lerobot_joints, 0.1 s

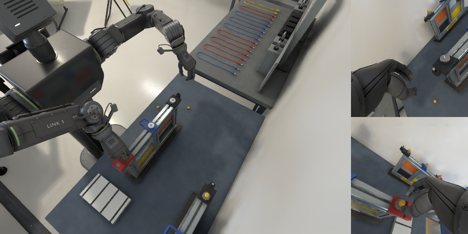R joints 138 26 -125 135 80 -67 119, 405 -74 311, -3 3 -100, 98 -21 -4, 26, tips 12 20 105, 20 58 106, 6 59 105, -9 34 55, -18 32 49. L joints 135 100 -118 131 81 -74 24, 400 359 322, -1 0 -100, -99 16 1, 21, tips 13 -23 104, 20 -56 105, 5 -57 104, -8 -34 55, -18 -33 50. Torso joints 722. Base. Camera 684 -175 965, -27 44 -86, 83 55 2
{"right_j1.pos": 137.8, "right_j2.pos": 25.6, "right_j3.pos": -124.7, "right_j4.pos": 135.3, "right_j5.pos": 79.6, "right_j6.pos": -66.7, "right_j7.pos": 118.9, "right_grip.pos": 32, "right_thumb_x.pos": 12.4, "right_thumb_y.pos": 20.1, "right_thumb_z.pos": 104.8, "right_index_x.pos": 19.8, "right_index_y.pos": 58.2, "right_index_z.pos": 105.5, "right_middle_x.pos": 5.5, "right_middle_y.pos": 58.7, "right_middle_z.pos": 105.0, "right_ring_x.pos": -8.5, "right_ring_y.pos": 33.6, "right_ring_z.pos": 54.7, "right_little_x.pos": -17.9, "right_little_y.pos": 32.0, "right_little_z.pos": 48.8, "left_j1.pos": 134.8, "left_j2.pos": 100.2, "left_j3.pos": -117.7, "left_j4.pos": 131.4, "left_j5.pos": 80.7, "left_j6.pos": -73.8, "left_j7.pos": 24.5, "left_grip.pos": 26, "left_thumb_x.pos": 12.8, "left_thumb_y.pos": -23.0, "left_thumb_z.pos": 103.6, "left_index_x.pos": 19.8, "left_index_y.pos": -56.0, "left_index_z.pos": 104.5, "left_middle_x.pos": 5.1, "left_middle_y.pos": -56.9, "left_middle_z.pos": 104.5, "left_ring_x.pos": -8.2, "left_ring_y.pos": -33.8, "left_ring_z.pos": 55.2, "left_little_x.pos": -17.9, "left_little_y.pos": -32.8, "left_little_z.pos": 49.7, "t1.pos": 722.1, "forward.pos": 0.0, "left.pos": 0.0, "turn_left.pos": 0.0}

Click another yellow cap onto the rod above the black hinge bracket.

{"right_j1.pos": 140.1, "right_j2.pos": 33.0, "right_j3.pos": -122.6, "right_j4.pos": 137.8, "right_j5.pos": 79.8, "right_j6.pos": -60.2, "right_j7.pos": 99.2, "right_grip.pos": 32, "right_thumb_x.pos": 12.4, "right_thumb_y.pos": 19.6, "right_thumb_z.pos": 104.4, "right_index_x.pos": 19.8, "right_index_y.pos": 58.2, "right_index_z.pos": 105.5, "right_middle_x.pos": 5.5, "right_middle_y.pos": 58.7, "right_middle_z.pos": 105.0, "right_ring_x.pos": -8.6, "right_ring_y.pos": 33.6, "right_ring_z.pos": 55.2, "right_little_x.pos": -17.9, "right_little_y.pos": 33.0, "right_little_z.pos": 49.7, "left_j1.pos": 128.0, "left_j2.pos": 101.1, "left_j3.pos": -123.8, "left_j4.pos": 130.0, "left_j5.pos": 71.9, "left_j6.pos": -64.5, "left_j7.pos": 26.0, "left_grip.pos": 31, "left_thumb_x.pos": 12.8, "left_thumb_y.pos": -20.3, "left_thumb_z.pos": 104.7, "left_index_x.pos": 19.5, "left_index_y.pos": -58.1, "left_index_z.pos": 105.7, "left_middle_x.pos": 5.1, "left_middle_y.pos": -58.1, "left_middle_z.pos": 105.6, "left_ring_x.pos": -8.2, "left_ring_y.pos": -33.4, "left_ring_z.pos": 55.7, "left_little_x.pos": -17.5, "left_little_y.pos": -32.8, "left_little_z.pos": 49.9, "t1.pos": 721.9, "forward.pos": -0.2, "left.pos": -0.2, "turn_left.pos": 0.0}
